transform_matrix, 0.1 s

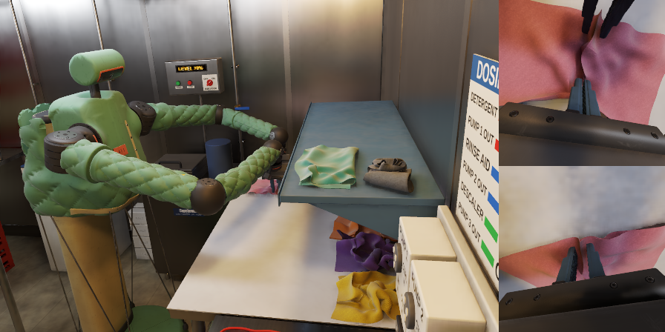R 697 279 918, -3 24 -97, -99 -10 0, 17. L 688 374 920, 4 -38 -92, -99 -11 0, 2. Base. Camera 1104 -1336 1646, -29 89 -34, 96 28 -8
right matrix: 0.100 -0.995 -0.028 0.697 -0.964 -0.104 0.244 0.279 -0.246 0.003 -0.969 0.918; gripper: 0.017
left matrix: 0.100 -0.994 0.044 0.688 -0.917 -0.109 -0.383 0.374 0.385 -0.002 -0.923 0.920; gripper: 0.002
base: 0.000 0.000 0.000

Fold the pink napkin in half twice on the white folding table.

right matrix: 0.100 -0.995 -0.028 0.698 -0.964 -0.104 0.244 0.279 -0.246 0.003 -0.969 0.917
left matrix: 0.101 -0.994 0.044 0.688 -0.917 -0.110 -0.382 0.374 0.385 -0.002 -0.923 0.920; gripper: 0.000
